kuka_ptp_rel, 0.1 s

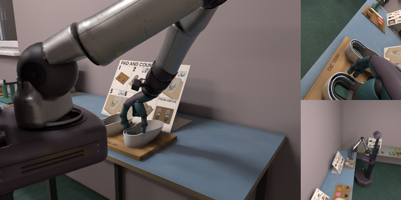R joints 46 62 66 120 -30 35 -73, 367 143 862, 0 0 -100, -24 97 0, 61, tips 15 9 124, 24 85 126, 6 85 125, -10 40 65, -22 39 57. Torso joints 680. Base. Camera -88 -525 1160, 60 76 -24, 79 -62 0

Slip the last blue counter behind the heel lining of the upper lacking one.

PTP_REL {A1 0.34, A2 -0.44, A3 0.64, A4 0.10, A5 0.39, A6 0.44, A7 0.11}
SET_little({little_x -0.2, little_y -0.1, little_z 1.4})
